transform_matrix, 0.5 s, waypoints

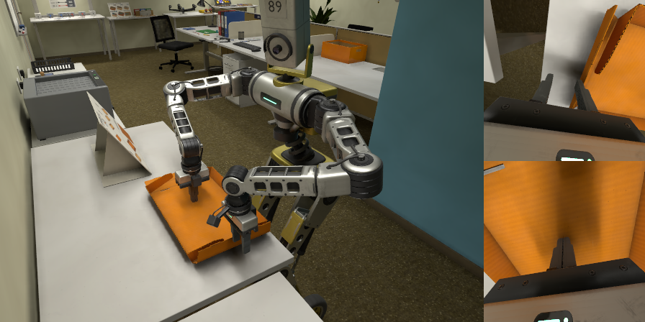R 391 -61 15, 1 -1 -100, -100 0 -1, 0. L 397 283 79, -5 1 -100, 0 -100 -1, 43. Base. Camera 741 861 727, -45 -74 -50, -86 52 0
right matrix: 0.003 -1.000 0.007 0.391 -1.000 -0.003 -0.007 -0.061 0.007 -0.007 -1.000 0.015; gripper: 0.000
left matrix: 0.999 -0.001 -0.047 0.397 0.000 -1.000 0.014 0.283 -0.047 -0.014 -0.999 0.079; gripper: 0.043
base: 0.000 0.000 0.000

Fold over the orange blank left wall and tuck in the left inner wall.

right matrix: 0.004 -1.000 -0.002 0.390 -1.000 -0.004 -0.004 -0.060 0.004 0.002 -1.000 0.006; gripper: 0.005
left matrix: 1.000 -0.009 0.000 0.396 -0.009 -1.000 0.003 0.217 0.000 -0.003 -1.000 0.076; gripper: 0.045
base: -0.001 0.000 0.000
